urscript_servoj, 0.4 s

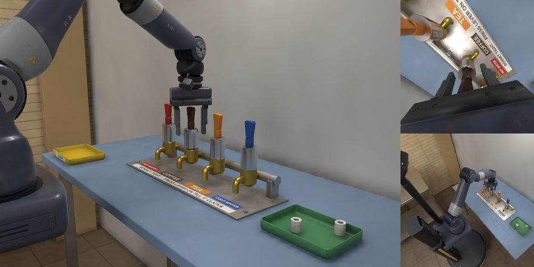R joints -13 50 69 0 61 -52, 585 121 129, 0 -1 -100, -91 42 0, 62. Torso joints 531. Base. Camera -41 -728 360, 60 77 -22, 79 -61 0
servoj([-0.2272, 0.8735, 1.2060, -0.0062, 1.0651, -0.9022])
rq_move(111)
set_torso([0.531])
set_base([0.000, 0.000, 0.0000])

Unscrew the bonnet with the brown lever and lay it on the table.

servoj([-0.2274, 0.8763, 1.2025, -0.0069, 1.0687, -0.8330])
rq_move(204)
